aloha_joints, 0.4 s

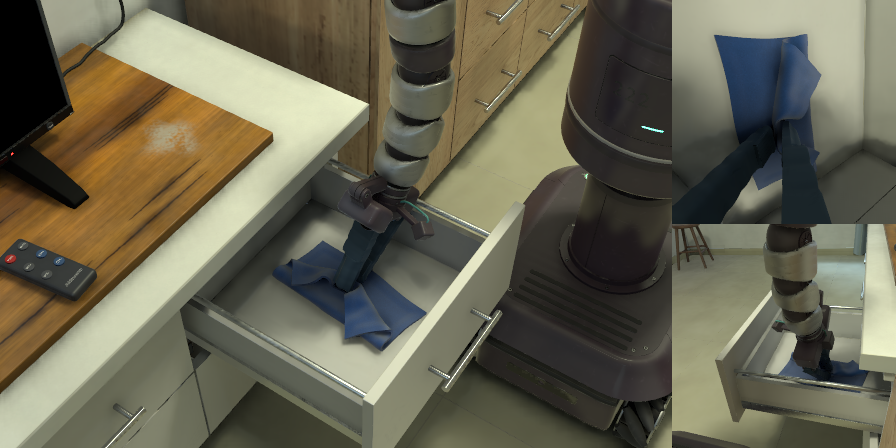R joints 71 31 -23 23 3 -10 68, 431 -318 342, 39 -16 -91, 91 -9 41, 14. Torso joints 22. Camera 1211 223 1520, -55 -39 -74, -57 82 -1
[1.244, 0.549, -0.405, 0.404, 0.050, -0.179, 1.193, 0.12, 0.022]

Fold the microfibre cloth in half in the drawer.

[1.239, 0.547, -0.404, 0.402, 0.055, -0.172, 1.193, 0.26, 0.022]
